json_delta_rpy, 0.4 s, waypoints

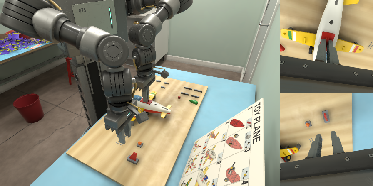R 630 -200 920, 0 0 -100, 39 -92 0, 24. L 480 14 889, 2 0 -100, 39 -92 1, 5. Camera 986 -390 1364, -67 49 -56, 62 79 -4

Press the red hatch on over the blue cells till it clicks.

{"right": {"position": {"x": 0.4, "y": 0.2, "z": -0.4}}, "left": {"position": {"x": 0.1, "y": 1.4, "z": 14.4}, "grip": 0.18}}
